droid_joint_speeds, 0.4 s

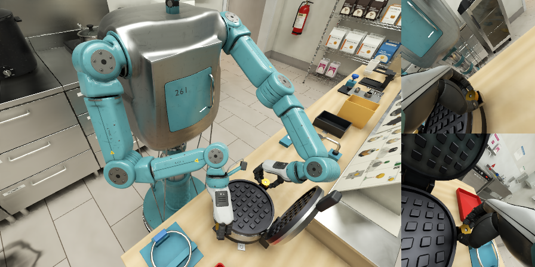R joints 22 13 -43 108 -19 -104 74, 445 -153 889, 5 -4 -100, 78 -62 6, 22, tips 16 27 124, 21 64 124, 4 64 124. L joints 70 -4 -78 27 92 -107 -143, 445 82 889, -7 -1 -100, 99 10 -7, 22, tips 15 -27 124, 21 -65 125, 4 -64 124. Torso joints 380. Base. Camera 578 -393 1495, -53 52 -67, 68 73 4

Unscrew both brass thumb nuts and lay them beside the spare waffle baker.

[-0.06, 0.43, -0.03, 0.30, 0.49, 0.58, -0.55, 0.94, -0.002, 0.000, 0.000, -0.001, -0.002, 0.000, 0.000, 0.000, 0.000, -0.14, 0.50, 0.16, 0.73, 0.31, 0.41, 1.02, 0.93, 0.001, -0.020, -0.012, -0.002, 0.015, -0.007, -0.001, 0.005, -0.004, -0.001, 0.000, 0.000, 0.000]
